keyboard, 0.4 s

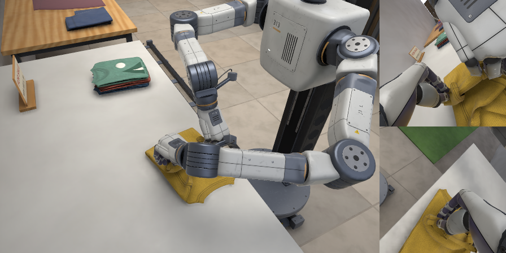R 70 598 594, -16 96 25, 54 30 -79, 0, tips 13 37 125, 19 52 126, 4 52 125, -13 47 122, -28 49 109. L -46 598 524, -16 96 24, 54 29 -79, 0, tips 14 -36 126, 21 -49 125, 4 -51 126, -13 -47 122, -28 -49 109. Base. Camera 685, 0 67 74, 100 0 0

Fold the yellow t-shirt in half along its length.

R> d11 f22 s17 i2 j1 L> d12 f21 s17 i2 j1
